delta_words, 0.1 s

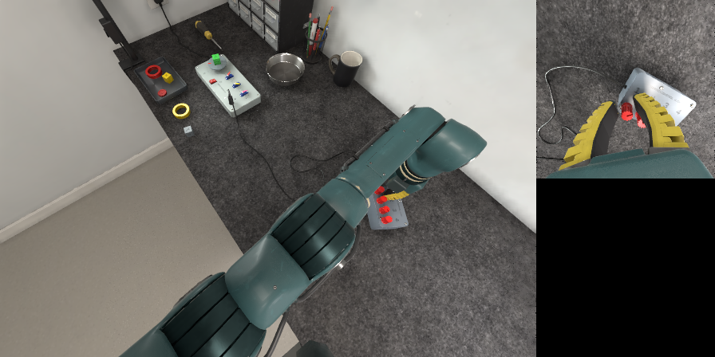R 318 539 178, 0 100 0, 72 0 -69, 28. Base. Camera 602, 0 93 36, 100 0 0

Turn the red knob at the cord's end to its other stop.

R tipaway 0 close 19 B500500500
